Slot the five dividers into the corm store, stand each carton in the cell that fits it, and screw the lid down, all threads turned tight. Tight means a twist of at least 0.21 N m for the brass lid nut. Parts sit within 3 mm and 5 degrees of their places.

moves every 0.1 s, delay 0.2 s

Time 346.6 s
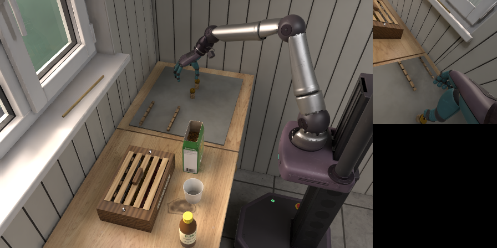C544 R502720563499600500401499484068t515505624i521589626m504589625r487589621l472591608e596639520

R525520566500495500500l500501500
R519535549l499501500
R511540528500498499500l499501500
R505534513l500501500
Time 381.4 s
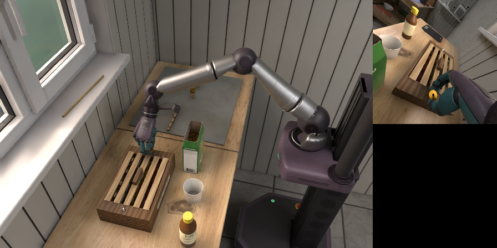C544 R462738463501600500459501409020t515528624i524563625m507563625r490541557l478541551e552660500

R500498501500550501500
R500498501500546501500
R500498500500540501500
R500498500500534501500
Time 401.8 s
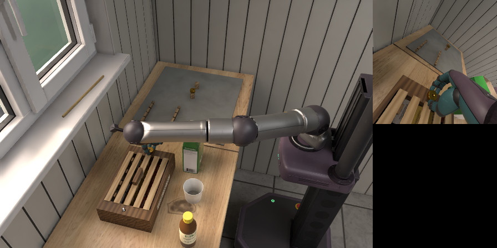C544 R462738463500600500534500594020t514528624i524563625m505563625r490543556l478542551e544683434

R503495500500455501500t500495500i500505500m500505500
R503496500500444501500t501485500i500517500m500517500r500500503l501498502
R503497500500436501500t501488500r500499504l500499503
R502498500500432500500t501492500i500510499m501511500r500498507l501498506
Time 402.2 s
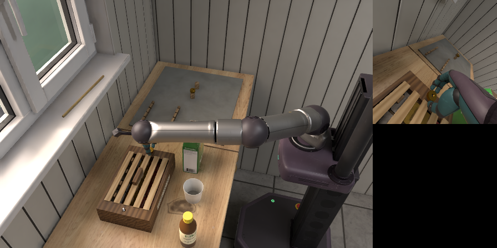C544 R462737463500600500509500600026t514525624i524566626m505566625r490543556l478542551e551677426

R501498500501431500500m501503500r500499504l500499503
R501497500501431501500r500500504l501498503
R501497500500436502500r500500502l500499503
R501496501500442502500r500500502
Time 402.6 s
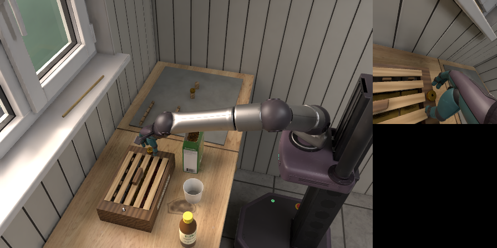C544 R462737463502600499431502572052t515513624i524580625m506580625r490541562l479540556e564658425

R500495501500449502500r500500502
R500495501500453502500
R500496501499454501500r500499501
R500497502499452501500r500499501
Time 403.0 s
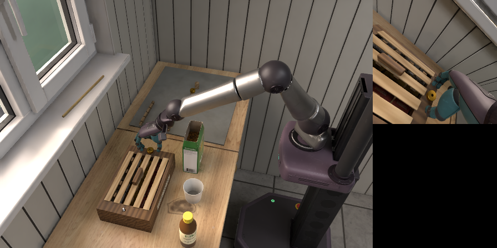C544 R462737463501600500401501515052t515513624i524580625m506580625r490541565l478539559e566642449

R500497502499446501500e486515583
R501497503498440501500
R502498503498434501500
R502500504498432501500t500501500
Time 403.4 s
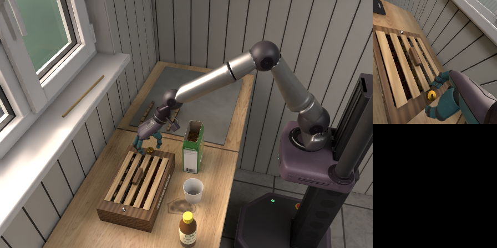C544 R462737463501600502409502459052t515513624i524580625m506580625r490540566l478539559e563641477

R502501503498431500500t500505500i500498501m500498500r500500499
R501503503498433500500i500495500m500495500r500501500
R501503501499441499500t500505500i500495500r500501500
R501504501499451499500t500504500i500495500m500495500r500500501
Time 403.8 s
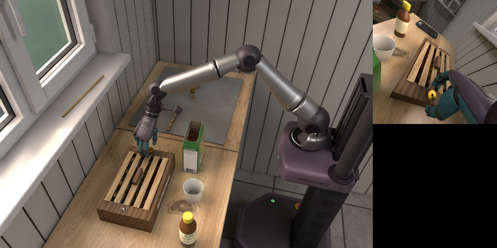C544 R462737464500600501455501411051t515514624i524580625m506580625r490540566l478539559e554655495

R502503500499469499500t500504500i500495500m500495500
R503502501499484499500t500504500m500495500
Rt500504500i500495500m500495500
Rt500504500i500495500m500496500
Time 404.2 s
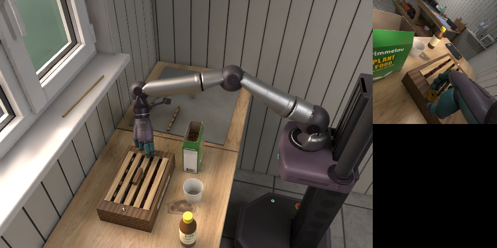C544 R462738463500600500515500401037t515521624i524573625m506573625r490540566l478539559e542674493

Rt500504500m500496500
Rt500504500i500495500m500496500
Rt500504500i500495500m500496500
Rt500504500i500495500m500496500
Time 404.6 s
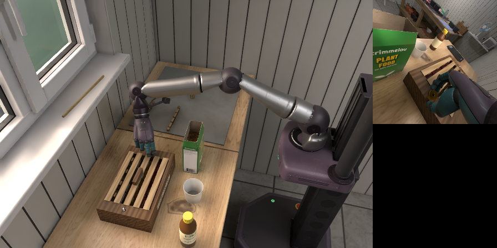C544 R462738464500600499518499402027t515525624i524567625m506568625r490540566l478539559e541676492

Rt500505500i500495500m500496500
Rt500502500i499499500m500499500
Rt500507498i499497499m500498499r500500498
R501500501t501511496i499495498m500496498r500500497l501501498
Rt501513496i499494498m500495498
Ri499493498m500494498r500500497l501501497
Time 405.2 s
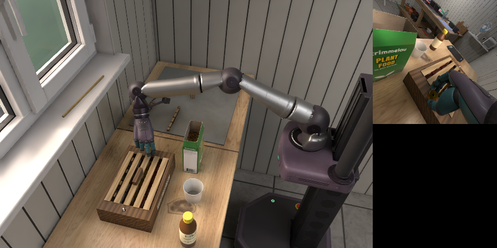C544 R462738464500600499518499402021t515528625i524564626m506565625r490540566l478539559e541676492

Rr500500497
Rr500500497l500500498
R501499501500504501500r500500497l500500498
R501499501501512501500
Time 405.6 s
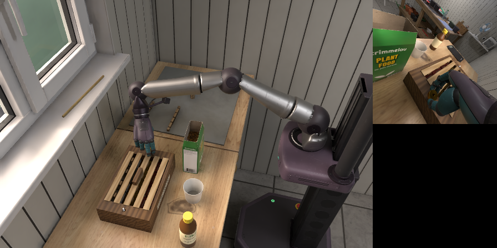C544 R462738464501600499518499402020t516529624i524563625m507565625r490540562l479540556e541676492

R501499501501521500500t500512497r500500497l500501498
R501499501500529500500
R501499501500534500500r500501498l500501498
R500499501500537501500
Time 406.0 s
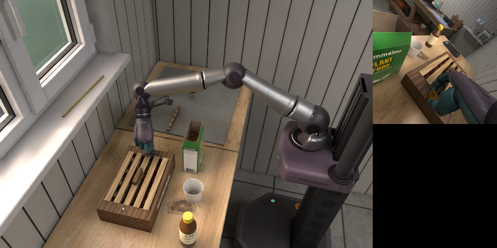C544 R462738463500600500503500400020t515529624i524563625m507565624r490540559l479540553e543672494

R500498501500539501500e525461498
R500498501500541501500t501511497r499501499l500501499
R500498501500543501500t501513497
R499497501500543501500
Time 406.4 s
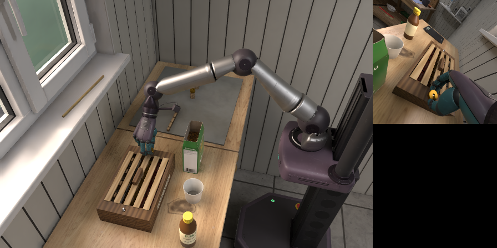C544 R462738463500600500462500408019t515529624i524562625m507565625r491541557l478541552e551659497

R499497501500543501500r500501499
R499497501500543500500
R499497501500538501500
R499497501500528501500
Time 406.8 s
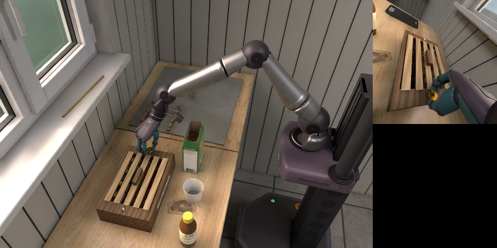C544 R462738463501600500423500437019t514528624i524562625m507564625r490542556l478542551e559648491

R499497501501519501500t504514496r500501500
R500497501501513500500
R500497500501512500500
R500497500500511500500
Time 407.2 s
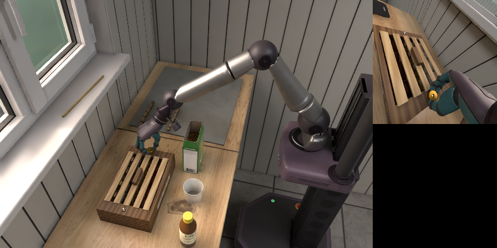C544 R462738463500600499406500465019t513528624i524562625m507564625r490543556l478542551e563642481

R501499501500498500500
Rt506514496
R501499501500494500500
R501499501
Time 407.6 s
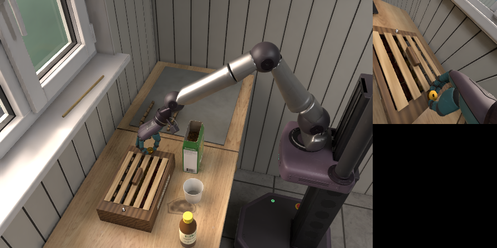C544 R462738463500600500404500471019t513528624i524562625m506564625r490543556l478542551e563641476

hold
Rt504510498i499495499m500497499
R501498500t501503500i499498500m500499500
R501497501500501500500t500499500i500501500m500501500
R501498501500505501500t500497500i500503500m500503500
R501499501501509501500t501507499i499496499m500498500r500497510l501497508
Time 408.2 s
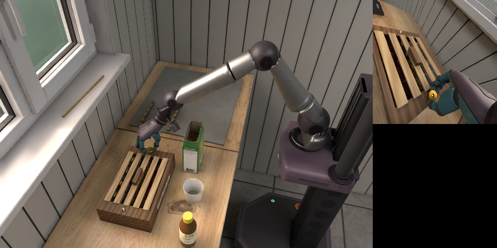C544 R462738463501600500405500468021t514528625i525563626m506564625r490543556l478542551e563641478

R502500501501509501500t502520495i498489498m499492498r500497508l501497506
Rt503531489i497484495m499487495r500499503l501499503
R501500500t504533486i497482493m499487494r500500497l500500498
Rt505532487i497481493
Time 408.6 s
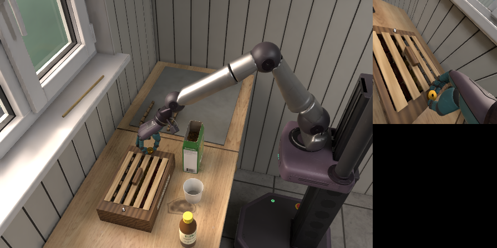C544 R462738464500600500403500476019t514529625i525563626m506563625r490540564l479539557e564640475

Rt505529489i497483494m500490496r500500497l500501498
Rt505530488i496483494m500489495r500501497l501501498
Rt506532487m500488495l501501498
Rr500501498l500501498
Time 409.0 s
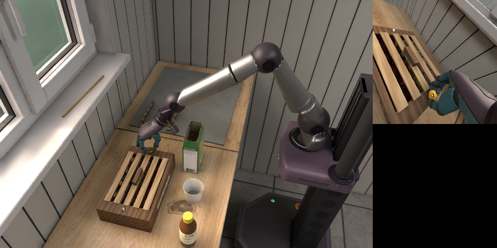C544 R462738463500600500403500477017t513530624i526562625m505562624r490540560l479540555e564640474

Rr500501498
hold
R501499501499503500500
R501499501499508500500i496482493r499501499l500501499
R500499501499513499500
R500499500500516499500
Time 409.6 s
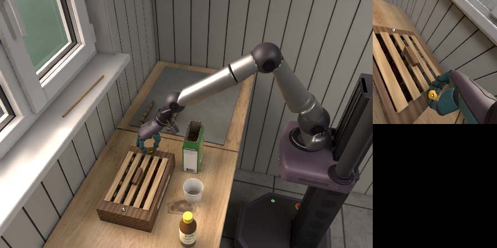C544 R462738463500600500403500478017t513530624i525562626m506562624r490542557l478541552e564640473

R500499500500517500500
R500499501500518500500
R501499501500518500500
R500499501500518500500t508532487
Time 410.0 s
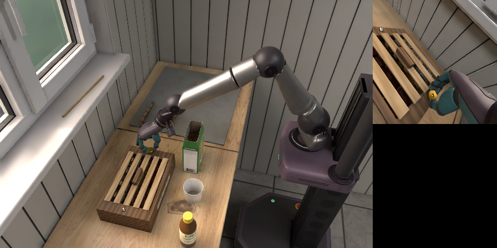C544 R462738463501600500400501491017t513530624i526561625m506562624r490543556l478542551e565640465

R500499501501518500500
R501499501501518500500
R501499501501518500500
R501499501500518500500t509533486i495483493
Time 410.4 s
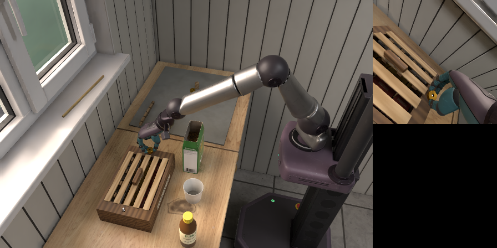C544 R462738463500600499401501514017t513530624i526561625m506562624r490543556l478542551e565641454

R500499501500518500500
R500499501500518500500
R500499501500518500500
R501499501500518501500
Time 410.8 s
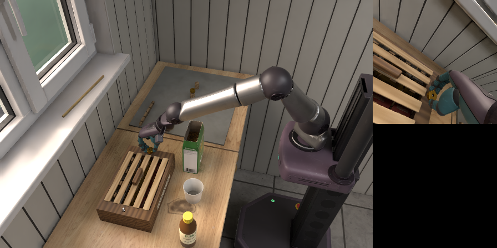C544 R462738463501600500406501534017t513530624i526562625m506562624r490543556l478542551e566644443

R501499501500518501500
R501499501501518500500t511533486i495482493
R501499501501518500500
R501499501500519500500
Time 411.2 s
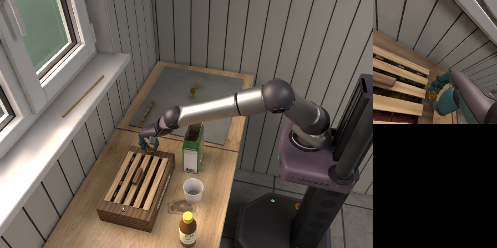C544 R462738463500600499415500552017t511530624i525561625m506562624r490543556l478542551e566649434

R501499500500518500500
R501499501500518500500t513533486
R501499501500514500500
R501499501500509500500
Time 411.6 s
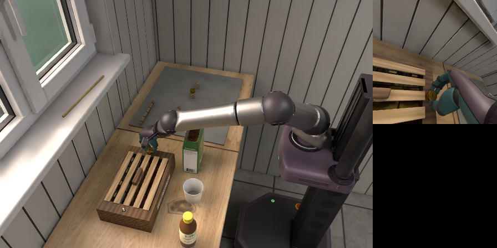C544 R462738463500600500426500567017t511530624i524562626m506562624r490543556l478542551e565655427

Rt515533486
hold
hold
R500498501t512525491i497486495m500491496
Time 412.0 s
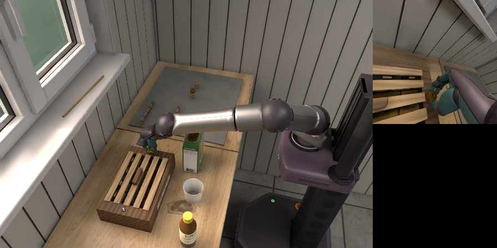C544 R462738463500600500436500577017t510530624i524562625m506562624r490543556l478542551e564658424

R500497501500498500500t504509498i499495499m500497499
R500495500500486500500t500499500i500501500m500501500
R500494500500471500500t500497500i500503500m500503500
R501494500499455499500t501496500i500505500m500505500
R502495501499446499500t502499500i500502500m500502500r500499502l500499501
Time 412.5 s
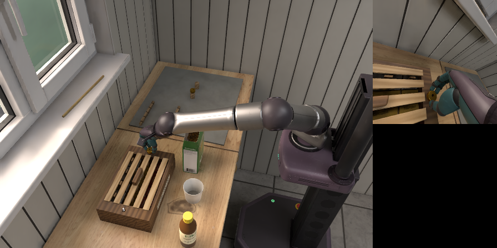C544 R462738463500600500430500572020t510527624i524563626m506563625r490543556l478542551e565658425

R502497501499446500500t502494500i500508500m500508501r500498503l500500502
R501498501500449501500t503496500i500506500r500498506l501498504
R502501500500454502500t503496500m500504500r500500504l501498506
R502504500499460502500t503507500i500494500m500495500r500499507l501497507
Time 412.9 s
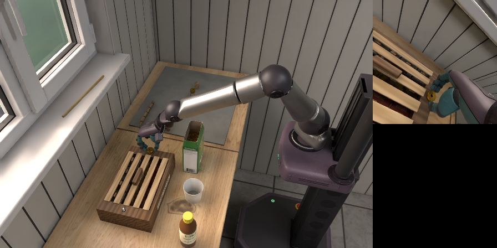C544 R462737464502600500402502522031t512523624i524569626m506569625r490541558l478542552e566643446

R503503501499472501500t502507500i500494500m500495500
Ri500493500m500495500
Rt500505500i500493500m500495500r500500501
Rt500499500i500498500m500495500
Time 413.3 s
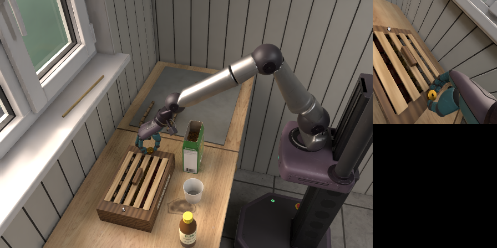C544 R462738464500600501402501480025t515527625i524566626m506567625r490540566l479539560e564640471

R501500500t500499500i500499499m500495500
Rt501506498i499493498m500498499l500501499
Rt502519495i498487497m500493497r500501498l500501498
Rt503529490i498483495m499488494r500500497l501500497
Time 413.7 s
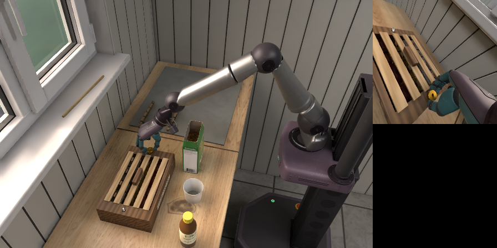C544 R462738464500600500403500478022t515527625i524565626m506563626r490540566l479539560e564640473

Rt502523493i498486496m499490496l501501497
Rt503523492i498485495r500500497
Rt503523492i497485495r500500497l501500498
Rt503524492l500500498
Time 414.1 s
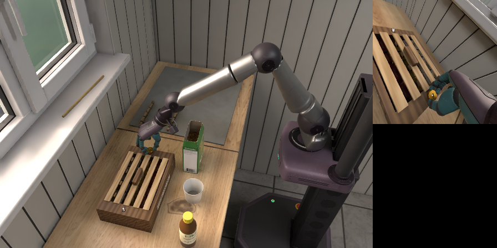C544 R462738464500600500403500478018t514529624i525563626m506562625r490540563l479539557e564640473

Rm500490496r500500497l500500498
Rt503525491i497484495l500500498
R502500501i497484494r500501497l500501498
Rt504526490l500501498
Rt504527490i496484494m500489495r500501498l500501498
Rt504528489i496483494r500501498
Rt504530488i495482493m500487494l500501499
Rr500501499
